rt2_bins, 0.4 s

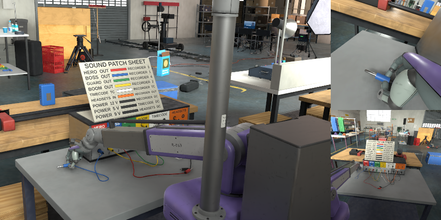R 844 281 7, 0 39 -92, 100 0 0, 0, tips 18 35 104, 19 59 104, 7 32 70, -8 29 65, -17 31 57. Base. Camera -695 729 751, 81 -51 -28, -52 -85 4

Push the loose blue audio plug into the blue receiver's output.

0 122 123 139 129 129 127 255 127 126 129 127 129 129 128 128 128 128 128 128 128 128 128 128 128 128
